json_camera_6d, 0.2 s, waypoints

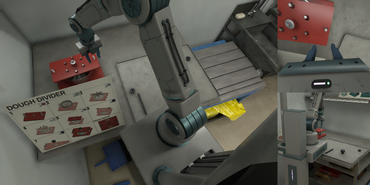R -238 -184 808, -3 43 90, 79 -55 29, 46. Base. Camera 809, 2 -43 -90
{"arm": {"position": [-0.238, -0.184, 0.808], "rotation": [-0.615, -0.717, 0.328, 0.788, -0.546, 0.285], "gripper": 0.046}, "base": [0.000, 0.000, 0.000]}

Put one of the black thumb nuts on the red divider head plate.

{"arm": {"position": [-0.146, -0.182, 0.822], "rotation": [-0.753, -0.598, 0.273, 0.657, -0.674, 0.337], "gripper": 0.046}, "base": [0.000, 0.000, 0.001]}
